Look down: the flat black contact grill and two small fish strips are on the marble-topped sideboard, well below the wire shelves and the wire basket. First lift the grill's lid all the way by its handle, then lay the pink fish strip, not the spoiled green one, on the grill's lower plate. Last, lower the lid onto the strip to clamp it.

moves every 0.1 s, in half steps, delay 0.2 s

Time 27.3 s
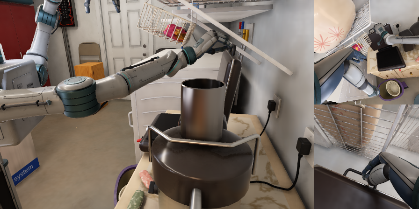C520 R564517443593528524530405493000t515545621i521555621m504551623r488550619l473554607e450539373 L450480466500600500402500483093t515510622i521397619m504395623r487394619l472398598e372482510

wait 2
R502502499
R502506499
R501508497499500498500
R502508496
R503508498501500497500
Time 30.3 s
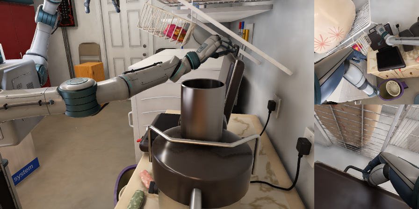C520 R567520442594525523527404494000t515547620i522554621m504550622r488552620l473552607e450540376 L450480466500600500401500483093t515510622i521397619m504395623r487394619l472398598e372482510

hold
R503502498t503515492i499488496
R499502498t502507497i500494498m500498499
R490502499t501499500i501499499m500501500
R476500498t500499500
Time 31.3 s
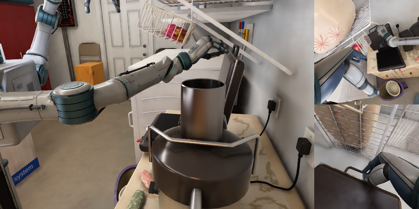C520 R558521441593527524529405495000t514545620i522555621m503551623r488552620l473554607e451540365 L450480466500600500401500483093t515510622i521397619m504395623r487394619l472398598e372483510

R418520478489494525500t499489502i501507502m500509501r500508500
R413524470487494526500t500489501i500507501m500509500r500507500l500509501e479480420
R413532462487494529500i499504501r500505500l500508500
R421536460489494529500t501494500i499504500m500505500r500506500l500507500
R427546457489494529500t500497500l500504500
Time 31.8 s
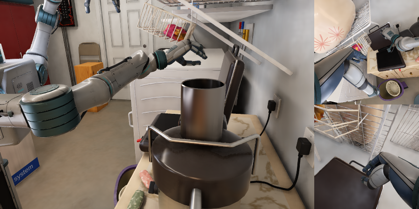C520 R536527435584549524549413506014t514533622i522563623m503561623r488561620l473562608e447537345 L450480466500600500401500483093t515510622i521397619m504395623r487394619l472398598e372482511

R429552458487492529500t500496500i500504500m501505500r500505500e465498435
R432552459487492529500i499502500l500502500
R434554458488494528500t501496501i499504500m500505500r500504500l500505500
R438556457488494528500m500503500r500503500
R442560455488494530500t500495500i500505500m500504500r500505500l500506500
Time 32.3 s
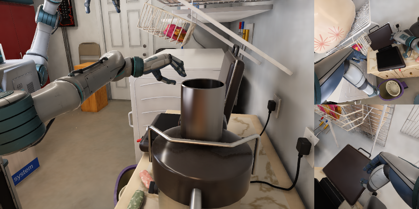C520 R515541423567571523569430518025t514528622i521567623m504568623r488568620l473568608e438534326 L450480466500600500401500483093t515510622i521397619m504395623r487394619l472398598e372483510

R451562455488494530500
R455564454488494528500t500495500i500504500m500505500r500505500l500505499e464514461
R459566457488494528500t500497500
R461570458488494528500t500496500i500505500m500505500r500504500l500504499
R467572459488494528500t500497500
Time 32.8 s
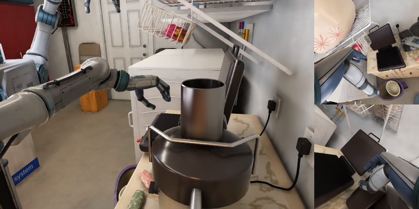C520 R499559410544588517583453529038t515521622i521574623m504574623r488575620l473576607e428535314 L450480466500600500401500483093t515510622i521397619m504395623r487394619l472398598e372482510

R471578459487494529500t500495500i500505500m500504500r500504500l499504499
R475582457487494529500
R479584456488494528500t500495500i500504500m500504500r500505500l500505499
R487582461490494527500
R493572467492496523500t500495500i500505500m500505500r500505500l500504499e495518496
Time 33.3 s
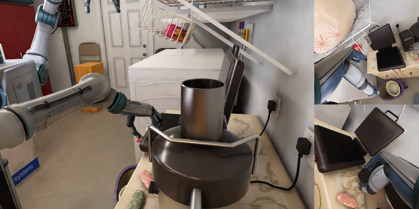C520 R490581398519598507590479538049t515516622i521580623m504580623r488580620l472581606e420538307 L450480466500600500401500483093t515510622i521397619m504395623r487394619l472398598e372482510

R497564474492496518500
R501554481492498514500t500497500i500503500m500503500r500503500l500503499
R502542487496498509500m500502500
R501532490
R503522494
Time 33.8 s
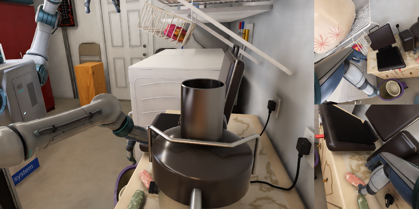C520 R488599390501600500591499542061t514510622i521586623m504585623r487586620l473587605e418542306 L450480466500600500401500483093t515510622i521397619m504395623r487394619l472398598e372482510

R502512499
R500504500
hold
R500500500
hold
R500502500498500501500i500501500m500499500l500499500
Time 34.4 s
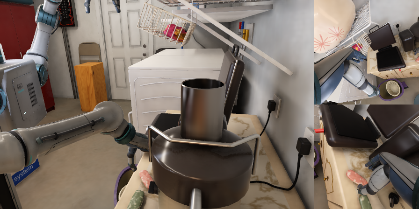C520 R488603389500600501590499543061t514510622i521586623m504586623r487586620l473588605e418543306 L450480466500600500401500483093t515510622i521397619m504395623r487394619l472398598e372482510

R502508499
R503514501t501501500r500499500l500499501
R505524501t501506500i500499500m500499500
R507530500t500502500i500497500m500498500r500497500
R507532500t500501500r500498500l500498501
R504532500t500501500i500497500m500497500r500498500l500497501
